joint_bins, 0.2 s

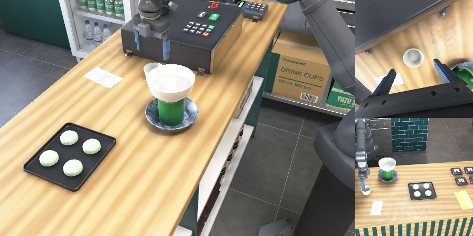R joints 44 50 47 0 83 -79, 522 -484 109, 0 0 -100, -57 82 0, 100. Camera 791 495 729, -25 -69 -67, -94 35 -1

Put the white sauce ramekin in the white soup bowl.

128 130 132 128 123 128 233
